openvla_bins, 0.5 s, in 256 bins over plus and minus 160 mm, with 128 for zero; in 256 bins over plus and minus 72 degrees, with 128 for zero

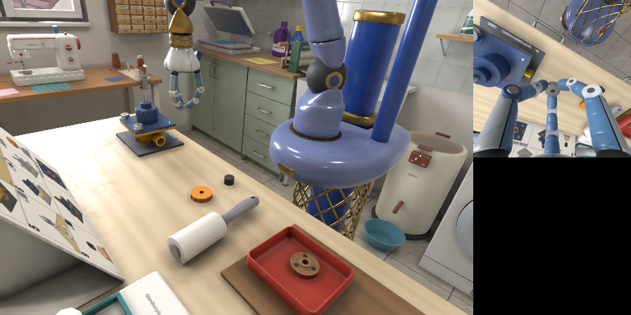R -149 -152 797, -6 88 47, 64 40 -66, 19, tips 0 -16 146, 15 9 146, -16 9 146. Base. Camera 410, 6 -88 -48

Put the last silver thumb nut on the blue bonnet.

92 116 162 129 119 123 7 128 128 128 128 128 128 128 128 128 128 128 128
